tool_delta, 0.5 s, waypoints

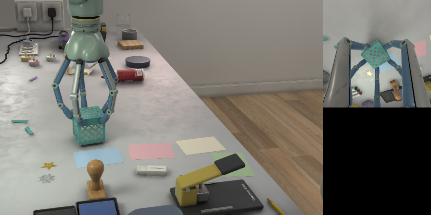R -153 393 873, -1 100 0, 39 1 -92, 69, tips 0 -43 191, 37 -12 191, 23 32 191, -24 32 191, -38 -12 191. Camera 1212, 1 39 92, 100 -3 0

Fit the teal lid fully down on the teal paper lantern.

R500500507500500500484t500509498i490500499m501494499r499494499l509499498
